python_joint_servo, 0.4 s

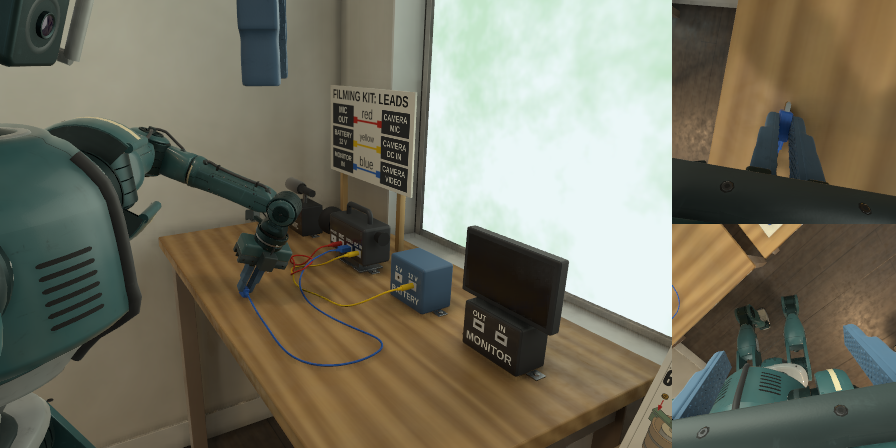R joints 148 32 -96 88 -40 115 -115, 322 -144 498, 0 0 -100, 0 -100 0, 110. L joints 95 99 -118 108 77 -96 124, 207 540 26, -44 16 -88, 84 41 -34, 11. Torso joints 340. Base. Camera 346 -503 501, 5 95 -31, 100 -6 0
right.servo_j([2.578, 0.566, -1.670, 1.533, -0.691, 2.009, -2.010])
right.gripper.move(0.110)
left.servo_j([1.663, 1.721, -2.064, 1.876, 1.352, -1.674, 2.162])
left.gripper.move(0.011)
torso.move(0.340)
base.move(0.000, 0.000, 0.000)

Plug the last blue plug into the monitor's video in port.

right.servo_j([2.579, 0.567, -1.669, 1.534, -0.690, 2.009, -2.009])
left.servo_j([1.614, 1.544, -2.096, 1.653, 1.528, -1.767, 2.040])
left.gripper.move(0.026)
